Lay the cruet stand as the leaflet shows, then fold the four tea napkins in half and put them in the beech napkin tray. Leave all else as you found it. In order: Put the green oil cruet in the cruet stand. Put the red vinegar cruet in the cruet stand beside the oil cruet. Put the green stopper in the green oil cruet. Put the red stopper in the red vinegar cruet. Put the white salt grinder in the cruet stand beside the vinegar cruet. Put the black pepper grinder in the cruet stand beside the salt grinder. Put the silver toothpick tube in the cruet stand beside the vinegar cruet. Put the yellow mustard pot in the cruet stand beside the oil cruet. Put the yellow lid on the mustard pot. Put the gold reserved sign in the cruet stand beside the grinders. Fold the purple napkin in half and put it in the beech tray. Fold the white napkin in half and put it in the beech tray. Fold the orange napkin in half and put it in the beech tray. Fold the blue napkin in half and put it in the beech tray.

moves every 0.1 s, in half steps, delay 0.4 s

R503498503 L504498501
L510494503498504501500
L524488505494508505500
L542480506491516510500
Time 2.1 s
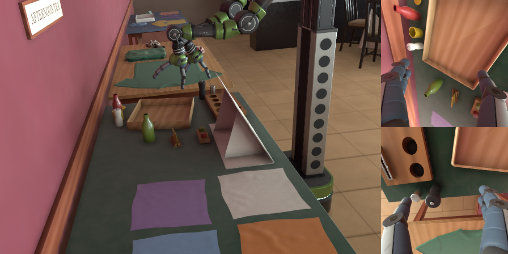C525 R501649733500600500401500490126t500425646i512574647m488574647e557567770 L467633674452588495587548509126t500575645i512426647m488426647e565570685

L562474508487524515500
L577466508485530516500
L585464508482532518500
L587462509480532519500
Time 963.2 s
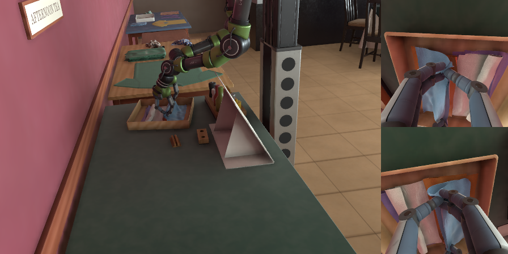C525 R467669706511599499598489486000t500489643i512499646m488494643e557582723 L461670660511599500402511514000t500507643i512494645m488494645e543581619

R483516501500500506500 L483514501502500507500
R487514500500500506500 L485514502500500506500
R491512502 L489510501501500504500
R494506500501500504500
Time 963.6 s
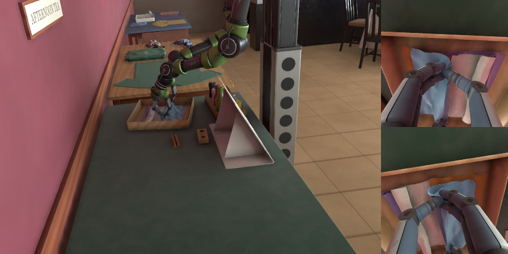C525 R463672707506600499599494486000t500489643i512499646m488494643e554582722 L457672660507600500401506514000t500507643i512494645m488494645e540581620

L498502499501500502500
hold
hold
hold
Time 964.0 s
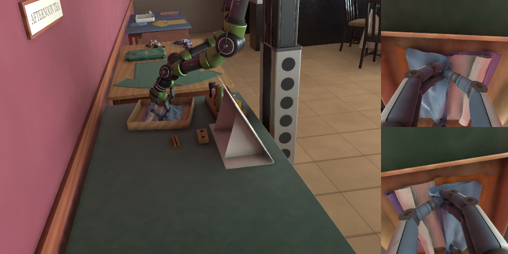C525 R461674707504600499599496486000t500489643i512499646m488494644e553583722 L454674661504600500401504514000t500507643i512494645m488494645e538580621

hold
hold
L502500499
hold
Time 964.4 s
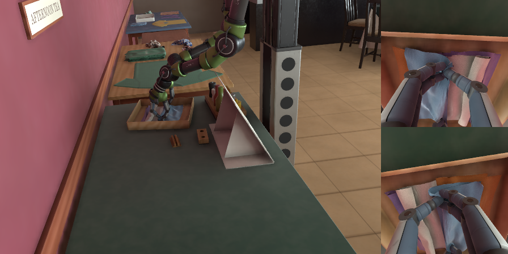C525 R460675707503600500599497486000t500489643i512499646m488494644e553583722 L454675661503600501401503514000t500507643i512494645m488494645e538580621

hold
Rt500510496i500490494m500495497 Lt500489495i500510496m500508496
R500498500t500503499i500501498m500506500 L500500500t500498499i500501499m500500499
R498500499t500495502i500514501m500518503 L498500499t500508502i500491501m500491501
R494500500t500492503i500514500 L494500500t500512503i500488502m500488502
R494502500t500491503i500517501m500517503 L492500500t500512503i500488502m500488502
R492502500t500495502i500510501 L492500500t500506501i500494501m500494501
R494502500i500505501 L492500500
R494500500 L494500500
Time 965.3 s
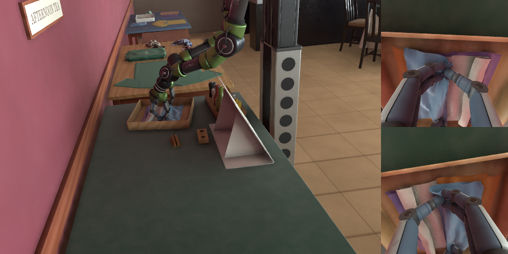C525 R459675707503600500599497486004t500486644i512508646m488507646e552583722 L453675660503600501401503514008t500513644i512488646m488488646e538580621

R493498502 L491498502
R491494502t500501500 L491494502
R489490501 L489490501
R487486500 L490486499
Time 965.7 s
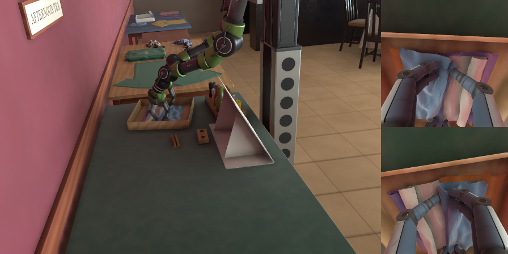C525 R458675707503600500599497486019t500481646i512517647m488517647e551583722 L452675661503600501401503514020t500519645i512482647m488482647e536580622

R489480501 L490480499
R492474500 L492474500
R494468500 L494470500
R496464499 L496466501
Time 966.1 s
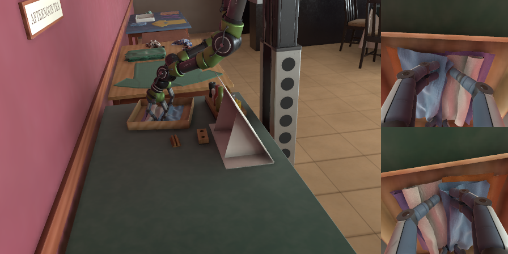C525 R456674707503600500599497486018t500482646i512517647m488517647e549583721 L450674661503600501401503514020t500519645i512482647m488482647e535579622

R496462499 L496462501
R498462499 L498462499
R498468499 L500468500
R500474500 L501474498
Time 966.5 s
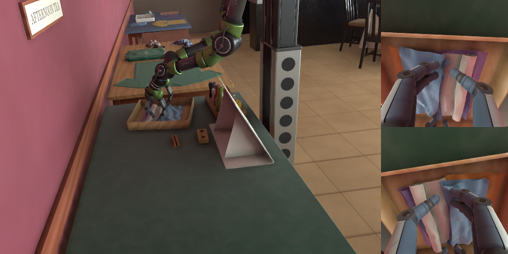C525 R455670707503600500599497486018t500482646i512517647m488517647e550583721 L448670661503600501401502514020t500519645i512482647m488482647e535580622

hold
hold
hold
L502498501
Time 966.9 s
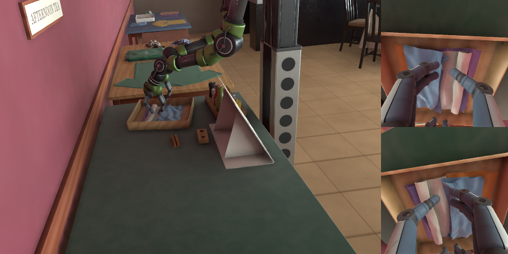C525 R454665707503600500599497486018t500482646i512517647m488517647e551583722 L448665661503600501401502514020t500519645i512482647m488482647e537580621

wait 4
R502498499
hold
hold
Rt500492500i500507500m500507500 L500498500499500502500t500508500i500492500m500492500
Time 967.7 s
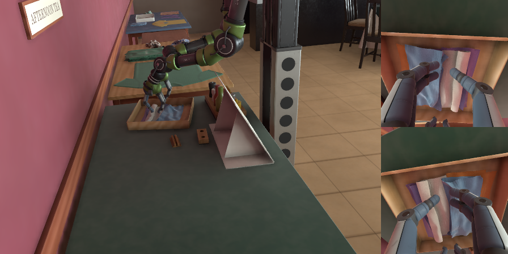C525 R454664707503600500599497486018t500482646i512517647m488517647e551583722 L448664661503600501401503514020t500519645i512482647m488482647e537580621

R501498498499500502500t500484500i500515500m500516500 Lt500517500i500483500m500483500
R496496499501500504500t500477500i500523500m500523500 L498496501501500504500t500524500i500476500m500476500
R494496498502500509500t500476500i500525500m500525500 L497496503500500506500t500523500i500477500m500477500
R490496497501498511500t500483499 L493496504501498511500
R490496497502498513500m500510499 L492496506502498513500
R486494498502498515500 L490496505501498517500
R484494497503498518500 L488496507501498517500
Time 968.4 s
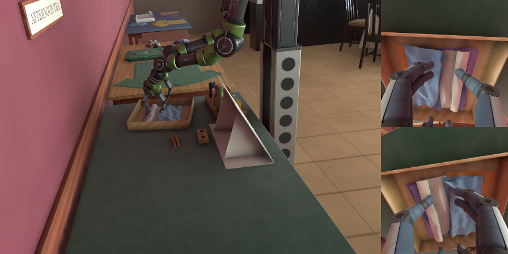C525 R454664707502600500599498486045t500468646i512530647m488530647e551583722 L448664661502600500401502514049t500534646i512468647m488468647e537580621

R482494499503498520500 L486496506501498519500m500499500
R480496498502498521500 L485496508503498520500
R480498498502498521500 L485498508502498521500
R480500496502498521500 L483498508504498522500
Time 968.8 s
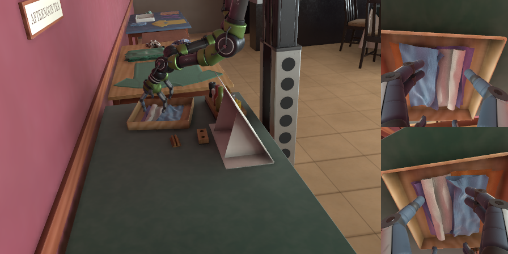C525 R452663707496600501599504487079t500451645i512547647m488547647e552583722 L446663662495600501401495513078t500549646i512453647m488453647e538580621

R480502498504498522500 L483500508503498524500
R480502498503498524500 L483502509503498524500
R480504498501498523500 L483504509501498523500
R480504496502498521500 L485506510502498521500
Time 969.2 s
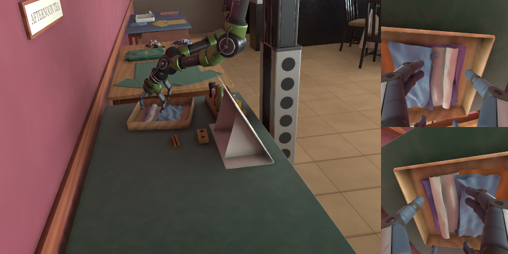C525 R448663707485599502598515488080t500451645i512548647m488548646e554583722 L443663663485599502402485512079t500549646i512453647m488452647e540581621

R480508496502498521500 L483506508503498520500
R480508496503498520500 L485508508503500520500
R484508497503498518500 L488508507503500518500
R487506496501498517500 L489508507501500517500
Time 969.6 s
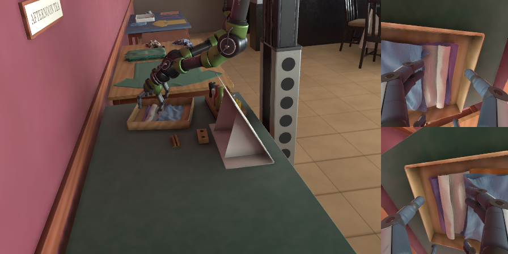C525 R444663707473596503596527489080t500451645i512548647m488548646e554582723 L440663665473596503404473511079t500549646i512453647m488452647e540581621

R488506497502498515500 L492506506502498515500
R490504497500498513500 L493504504500498513500
R492504498 L495502503502498509500
R494502498500500506500 L497502503
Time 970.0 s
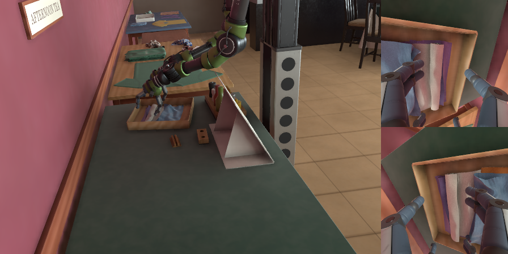C525 R440665706462592504592539490080t500451645i512548647m488548646e553583723 L436665666462592504408461510079t500549646i512453647m488452647e539580622

R498508499 L498506501
R500512500 L500512500
R502518499 L502520499
R502522499 L502522499
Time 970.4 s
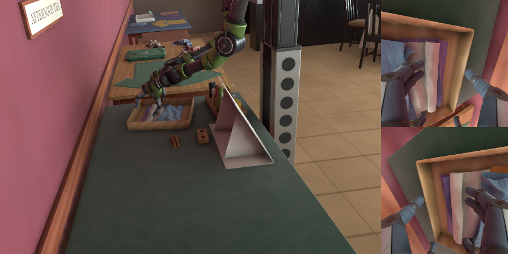C525 R439665706456590504589544492080t500451645i512548647m488548646e553583722 L435666667456590504411456509079t500549646i512453647m488452647e538580623

R502520499 L502522499
R502518501 L502516501
R500512500 L502512501
hold
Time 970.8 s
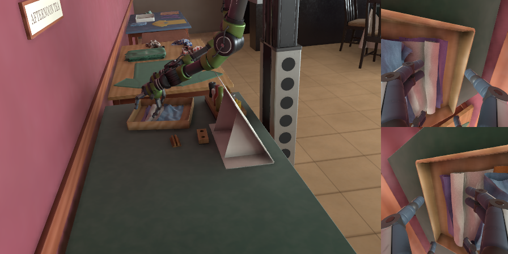C525 R438668706455589504589545491080t500451645i512548647m488548646e551583722 L434668667455589504411455508079t500549646i512453647m488452647e536579624

L502504499
R502500499
hold
hold
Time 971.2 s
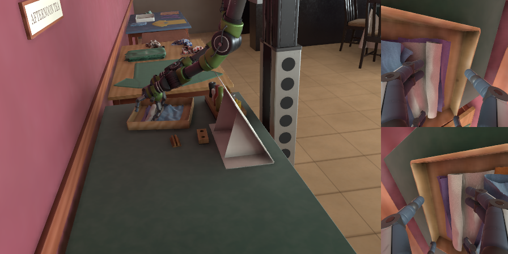C525 R438670706455589504589545491080t500451645i512548647m488548646e550583722 L434671667455589504411455508079t500549646i512453647m488452647e535579625

hold
R500502500 L498498499
R496502501 L496498501
R491502502 L489498501
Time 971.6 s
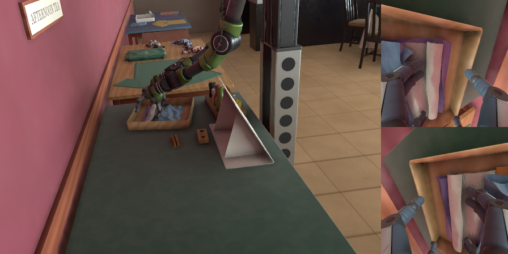C525 R438671706455589504589545491080t500451645i512548647m488548646e549583721 L434671667455589504411455508079t500549646i512453647m488452647e534579626

R487500502 L487498500
R485500502 L483498501
R483498501 L483500501
R483498501 L483498501
R483498501 L483498501
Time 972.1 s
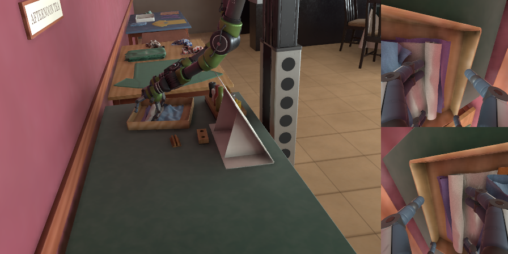C525 R437671706455589504589545491080t500451645i512548647m488548646e548583721 L433671667455589504411455508079t500549646i512453647m488452647e533578626

R483496501 L483496501
R483496501 L484496499
R483494501 L483494501
R483494501 L483494501
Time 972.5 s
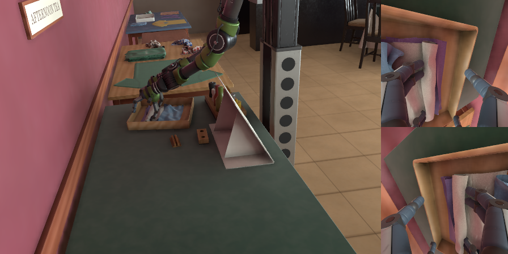C525 R434671706455589504589545491080t500451645i512548647m488548646e545583720 L430671668455589504411455508079t500549646i512453647m488452647e529577628

R483494501 L485494502
R485494500 L487494500
L492494500
R496496499 L496496499
